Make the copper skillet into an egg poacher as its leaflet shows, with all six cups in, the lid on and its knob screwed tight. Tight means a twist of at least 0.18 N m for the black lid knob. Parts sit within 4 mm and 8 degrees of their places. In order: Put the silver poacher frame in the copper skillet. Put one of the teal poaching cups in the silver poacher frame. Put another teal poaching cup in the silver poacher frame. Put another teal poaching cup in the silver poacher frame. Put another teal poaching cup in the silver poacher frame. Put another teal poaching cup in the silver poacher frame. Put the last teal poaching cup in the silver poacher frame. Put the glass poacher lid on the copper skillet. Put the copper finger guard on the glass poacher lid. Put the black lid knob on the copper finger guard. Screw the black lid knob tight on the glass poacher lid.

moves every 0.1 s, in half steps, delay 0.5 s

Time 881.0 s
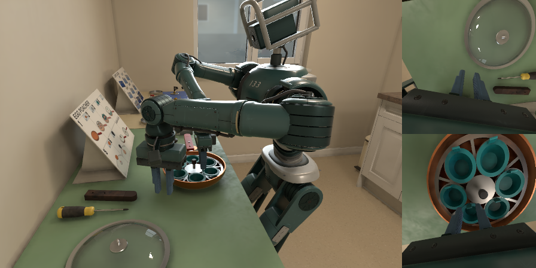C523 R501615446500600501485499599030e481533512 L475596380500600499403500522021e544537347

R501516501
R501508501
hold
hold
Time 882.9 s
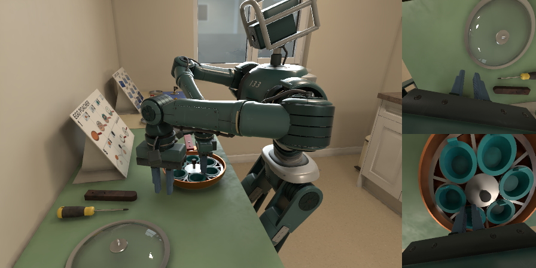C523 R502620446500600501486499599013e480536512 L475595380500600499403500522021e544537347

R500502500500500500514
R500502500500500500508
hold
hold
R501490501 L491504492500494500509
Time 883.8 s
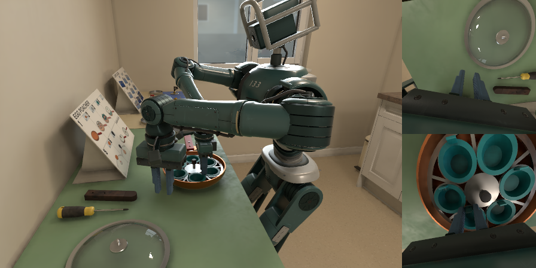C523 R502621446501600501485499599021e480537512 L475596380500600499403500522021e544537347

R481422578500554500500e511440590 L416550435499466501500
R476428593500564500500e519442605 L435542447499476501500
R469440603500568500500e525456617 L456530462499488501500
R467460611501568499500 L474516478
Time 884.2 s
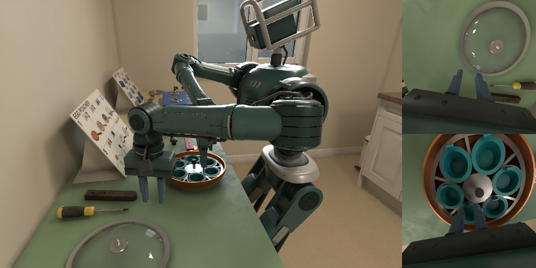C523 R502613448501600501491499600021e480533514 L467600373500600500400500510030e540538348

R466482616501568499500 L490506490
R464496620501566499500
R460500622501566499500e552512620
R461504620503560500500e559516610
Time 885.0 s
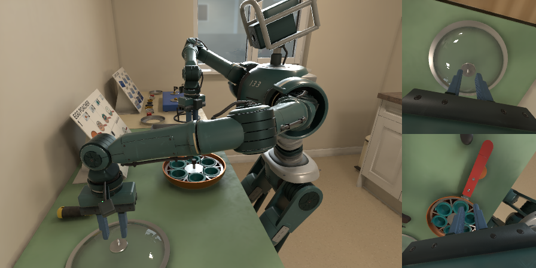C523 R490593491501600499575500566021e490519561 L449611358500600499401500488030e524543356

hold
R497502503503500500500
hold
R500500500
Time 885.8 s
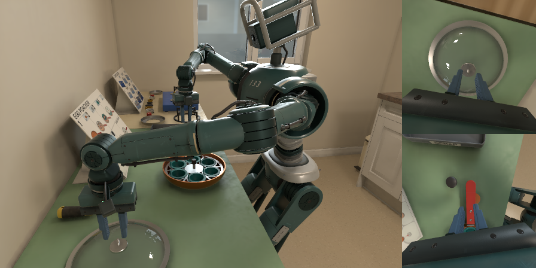C523 R483596515501600500593499536021e504526585 L449611358500600499401500488030e524543356

L501526501
L500516503
L499506501
L500502500
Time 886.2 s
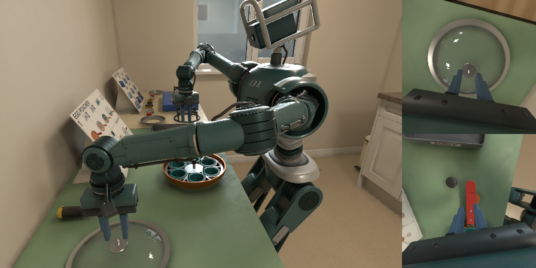C523 R483596515501600500593499536021e504526585 L450613359500600499401500488030e524544356

hold
L500500500500500500470
hold
hold
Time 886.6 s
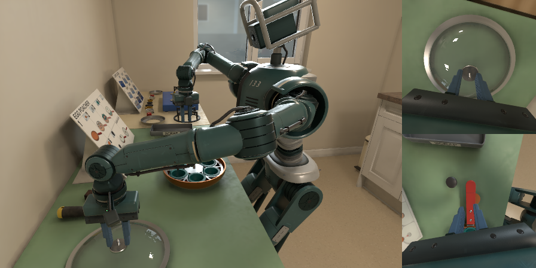C523 R483596515501600500593499536021e504526585 L450618359500600499401500488030e523546356

hold
hold
hold
L500496500
L501476501
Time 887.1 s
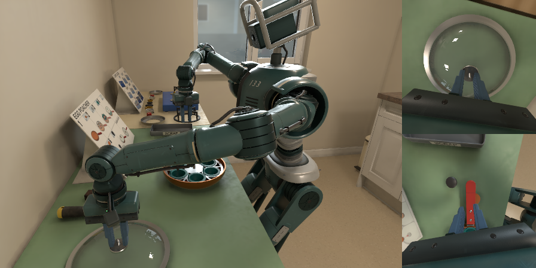C523 R483596515501600500593499536021e504526585 L450618359500600499401500488016e523546356

L501454501
L499444501
L497448503e503476503
L497466500e500484503
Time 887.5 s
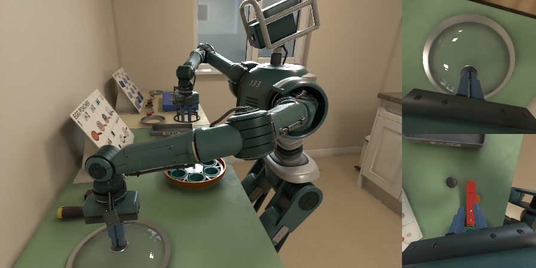C523 R483596515501600500593499536021e504526585 L450618359500600499401500488005e523546356

Le499494501
L500498500
hold
L502494504
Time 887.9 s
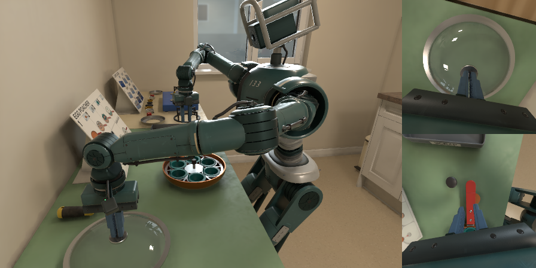C523 R483596515501600500593499536021e504526585 L450610360500600499401500488005e524543356

L509480520500508500500
L518464539500516500500
L530454567500528500500
L541452591500538500500
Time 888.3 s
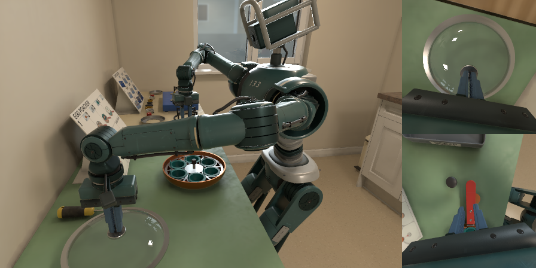C523 R483596515501600500593499536021e504526585 L450607359500600499401500488005e524541356

L547462607500542500500e517474497
L553474616501542499500e510476501
L556486618501542499500e500480506
L555494620501540499500
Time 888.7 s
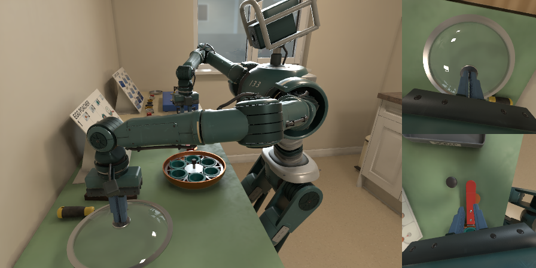C523 R483596515501600500593499536021e504526585 L452603366500600499400500496005e526539355

L551500619500540500500
L549502614500540500500
L555498617501542499500e464484532
L561494620501542499500e458476545
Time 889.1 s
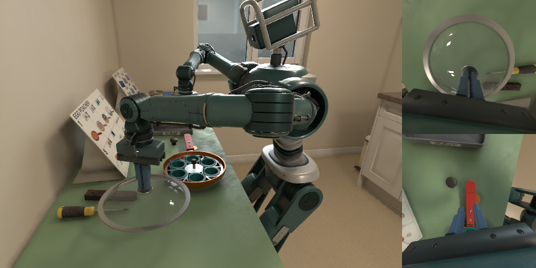C523 R483596515501600500593499536021e504526585 L463596389500600499404500528005e530534354

L561494620500540500500e454476552
L556496616500540500500e448480561
L549502606501536499500e448486567
L541508593501530499500e453492565
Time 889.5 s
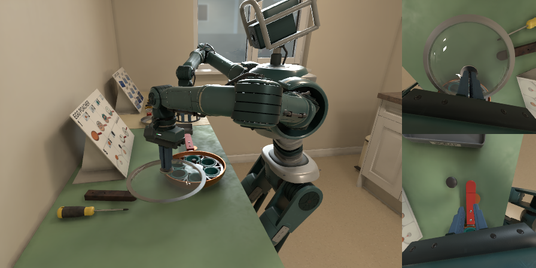C523 R483596515501600500593499536021e504526585 L474596415499600499417500555005e525532358

L529514568501518499500e465498552
L516516542
L506510520
hold
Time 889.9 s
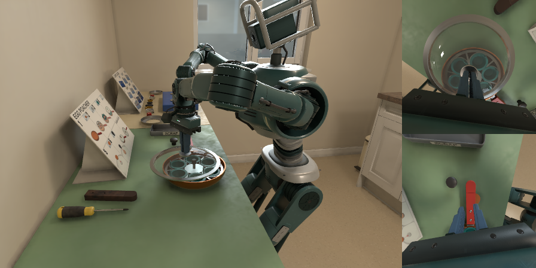C523 R483596515501600500593499536021e504526585 L487596440499600499438500578005e515527370

hold
hold
L501508501500502500500
L503522503
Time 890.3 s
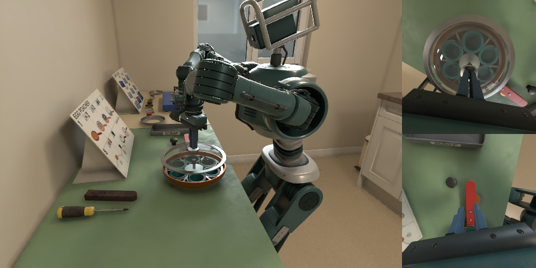C523 R483596515501600500593499536021e504526585 L492599453499600499447500585005e507526381

L503530503
L501528501
L501520501
L503510500
L503502500
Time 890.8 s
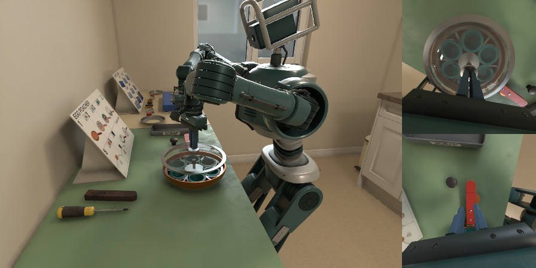C523 R483596515501600500593499536021e504526585 L492600454499600500447500585005e506527382

hold
hold
L500500500
L499504499
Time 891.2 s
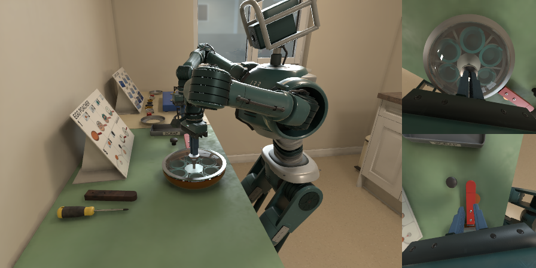C523 R483596515501600500593499536021e504526585 L493607454499600500447500585005e504530383

hold
hold
L499502499499500501515
hold
L500502500
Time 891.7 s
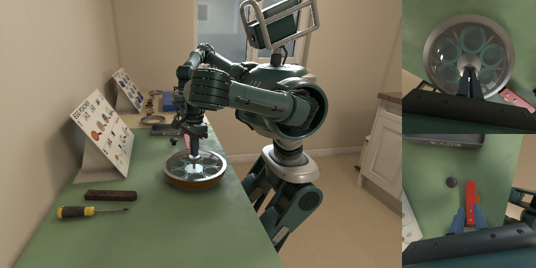C523 R483596515501600500593499536021e504526585 L493608454499600499447500585005e504530383

hold
R500500500499498501540 L500498500
R496504499500484503540 L500480497
R491508495500466506540 L500460492503496500500
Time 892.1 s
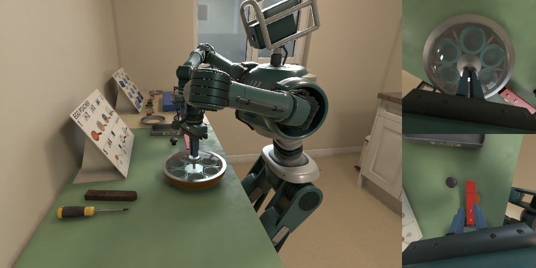C523 R483596515501600500593499536021e504526585 L492608454499600499447500585011e504531383

R486516492500444511540 L496448466506480500500
R481522491502426513533e490508496 L492446435508464500505e560480427
R478522488505420515500e488506492 L487464403513450498500e582498401
R477522487506418517500e488506492 L482488382515442495500e597524391
